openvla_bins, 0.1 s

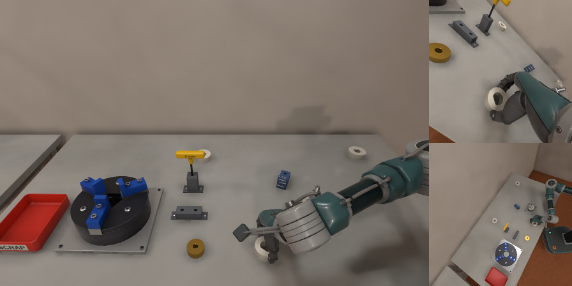R 130 251 648, 2 84 55, -10 -54 83, 52, tips 15 13 124, 24 80 125, 6 79 125, -10 42 57, -22 40 53. Base. Camera 590, -2 -84 -55

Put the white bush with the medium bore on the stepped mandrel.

129 123 127 128 121 123 98 128 128 128 128 128 128 128 128 128 128 128 128 128 128 128 128 128 128
